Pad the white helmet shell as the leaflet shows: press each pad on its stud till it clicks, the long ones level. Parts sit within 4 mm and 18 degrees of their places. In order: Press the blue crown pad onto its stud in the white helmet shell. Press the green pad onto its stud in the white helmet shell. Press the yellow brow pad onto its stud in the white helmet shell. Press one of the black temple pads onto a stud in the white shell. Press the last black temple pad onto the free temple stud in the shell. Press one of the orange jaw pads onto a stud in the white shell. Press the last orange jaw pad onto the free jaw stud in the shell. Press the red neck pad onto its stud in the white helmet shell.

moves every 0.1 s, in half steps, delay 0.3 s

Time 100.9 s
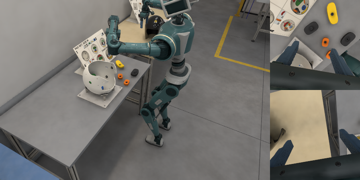C542 R531710708501600502453502412110e599666721 L456710620490599508600510501074e469667540

L524588561495478495500
L520596551495478495500
L515602540495476495500
L511604531495476495500e526546550
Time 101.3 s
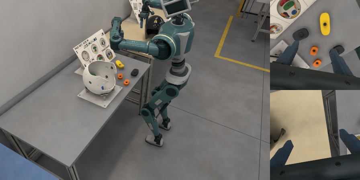C542 R531710708501600502453502412110e599666721 L462724636494600502598506518074e471672560

L510604523493478493500
L509604517495478495500
L507598509495480495500
L505586503495484497500
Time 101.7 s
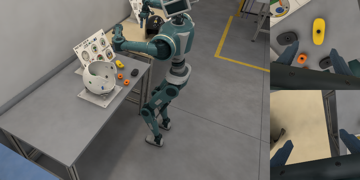C542 R531710708501600502453502412110e599666721 L466742644498600497594503533074e477682572

L502568500498490498500
L502554500
L502530498500498500500
L502512500
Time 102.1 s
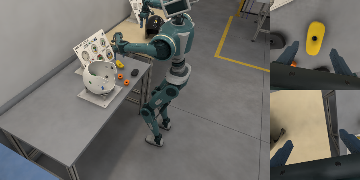C542 R531710708501600502453502412110e599666721 L468764647504600492589501547074e484693580

hold
hold
L498514498
L495528497
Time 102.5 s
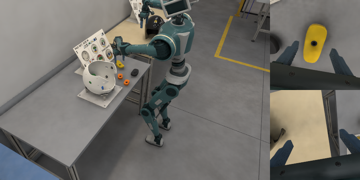C542 R531710708501600502453502412110e599666721 L468773647504600491587501550074e487696581

L498538498
L498534500
L500522500
hold
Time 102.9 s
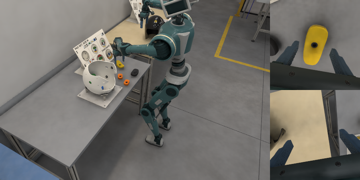C542 R531710708501600502453502412110e599666721 L468776646504600491587501550074e488698582

hold
L500498500502500500460
L500500500500500500460
L500500500500500500460
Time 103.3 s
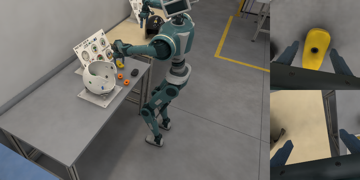C542 R531710708501600502453502412110e599666721 L468781646504600491587501550074e490700584

L500500500500500500460
L500500500500500500460
L500500500500500500490
L500500500500500500490
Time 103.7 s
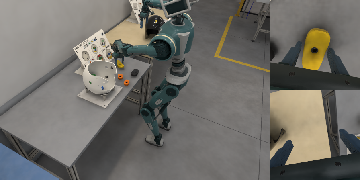C542 R531710708501600502453502412110e599666721 L468781646504600492587500550056e490700583

L500500500500500500490
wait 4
L499478496
L501454492500504498500e472474476
L504434485501514494500e461462470
L509428480500524488500e464466467
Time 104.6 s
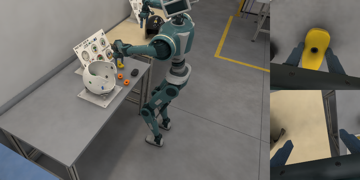C542 R531710708501600502453502412110e599666721 L468781646504600492587500550051e490700583

L510424476499528484500e470470464
L514422473499530482500e473468470
L515420469499532484500
L515420467499532484500
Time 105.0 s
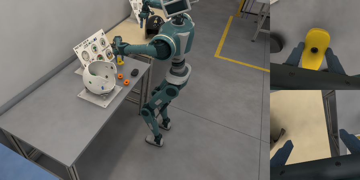C542 R531710708501600502453502412110e599666721 L468769644507599492591497541051e483694577

L515422469499532484500
L518424471501532482500
L519424469501532484500
L519424467499530484500
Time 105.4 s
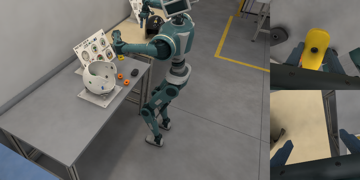C542 R531710708500600502453502412110e599666721 L472753638517598489597486520051e477687570

L517424467499530484500
L515424469499532484500e490458487
L515422469499532484500e490436485
L517422467499532484500e490428485
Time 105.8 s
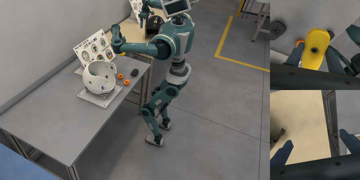C542 R531710708501600502453502412110e599666721 L476736632525596485597474497051e474682565

L515424467499530484500e496432486
L515426465499530484500e498436488
L513436470500526486500e501440484
L510448474500522488500e502454489
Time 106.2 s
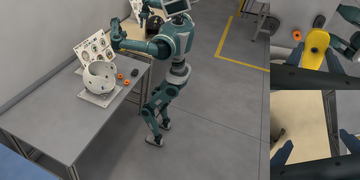C542 R531710708501600502453502412110e599666721 L480720626532592479590464475051e472670561

L506470485e503474491
L501490494500504498500
hold
L500500500
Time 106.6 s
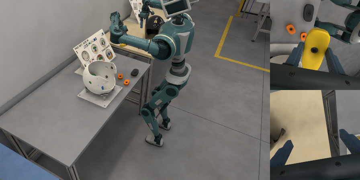C542 R531710708501600502453502412110e599666721 L483707619536589472579455458051e472658558

hold
B500502500
B500505500
B500510500
B500514500
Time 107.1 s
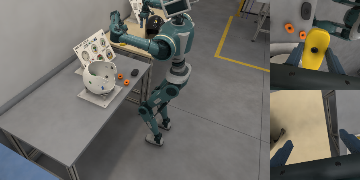C542 R531710708500600502453502412110e599666721 L483705619536589471578454457051e472657558

B500518499
B500521499
B500525499
B500527500
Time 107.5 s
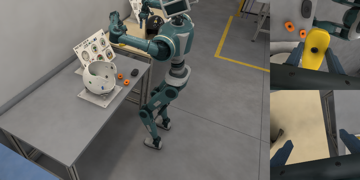C542 R529710705500600502453502412110e597666717 L482706616536589471578454457051e470657555

B500530500
B501533500
B501535499
B501536499
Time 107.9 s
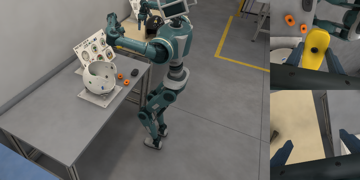C542 R526710698500600502453502412110e593666708 L478706608536589471578454457051e466657546

B500538499
B500539499
B500540499
B501539499
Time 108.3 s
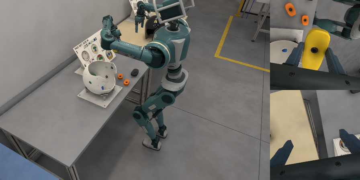C542 R519710683501600502452502412110e587666695 L471706594536589471578454457051e459657533

B501539499
B501538500
B500537500
B500536499
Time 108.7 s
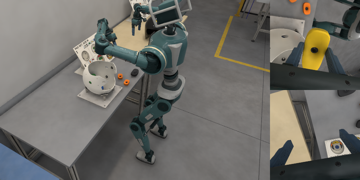C542 R511710669501600502452502412110e579666680 L463706579536589471577454456051e451657519

B500534499
B501531499
B501528500
B500525500
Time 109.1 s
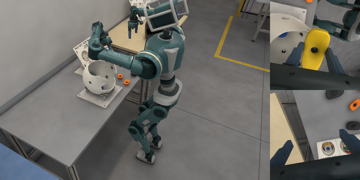C542 R504710655501600502452502412110e572666666 L456706565536589471577454456051e444657505

B500523500
B500519499
B500515499
B500511500
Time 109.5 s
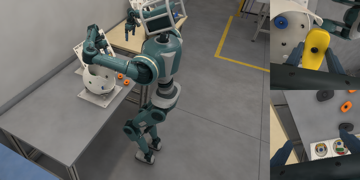C542 R499710644501600502452502412110e567666656 L450706555536589471577454456051e438657494

B500507500
hold
hold
hold
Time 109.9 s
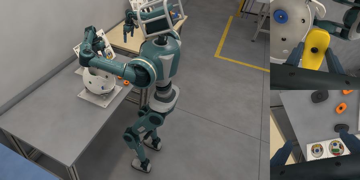C542 R496710638501600502452502412110e564666649 L447706549536589471577454456051e435657488

hold
hold
hold
hold
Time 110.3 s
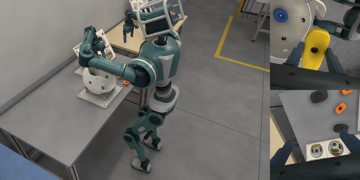C542 R496710637501600502452502412110e564666649 L447706548536589471577454456051e435657488

L504522499e500500498
L508548499e500500498
L512568498e497514496
L514578498e496530499
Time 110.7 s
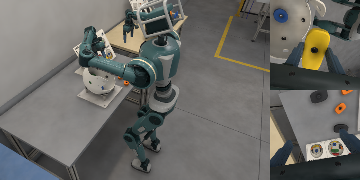C542 R496710637501600502452502412110e564666649 L447706548536589471577454456051e435657488

L514586498
L512588498
L508588501
L506586501
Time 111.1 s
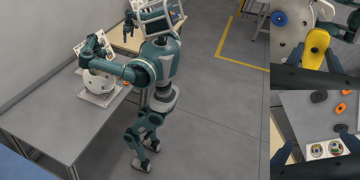C542 R496710637501600502452502412110e564666649 L450721548536589471577454456051e434660487

L506580501e503538508
L506576501500500500500e505544507
L504568501e505542507
L504560499
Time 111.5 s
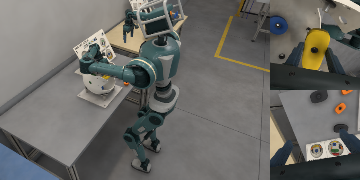C542 R496710637501600502452502412110e564666649 L451739548536589471577454456051e434670488

L504546499
L504540497
L502536498
L502530500
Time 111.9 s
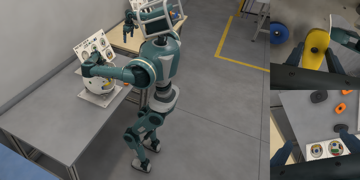C542 R496710637501600502452502412110e564666649 L452753548536588471577454456051e435679490

L502518500
hold
hold
hold
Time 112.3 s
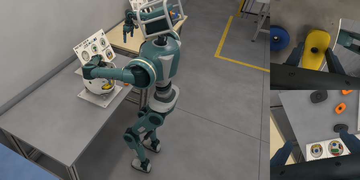C542 R496710637501600502452502412110e564666649 L453760547536588471577454456051e436683491

L504502497
L507504495
L507506495
L507506495
L508506497
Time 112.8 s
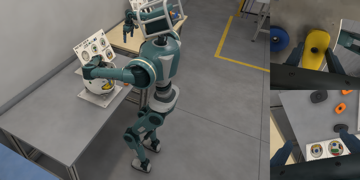C542 R496710637501600502452502412110e564666649 L454761547536589471577454456051e436684491

L508506497
L508506497
L506506497
L504504497
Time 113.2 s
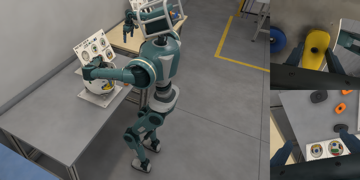C542 R496710637501600502452502412110e564666649 L455762546536589471577454456051e436684490

hold
hold
L500500500
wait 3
L500500500500500500515
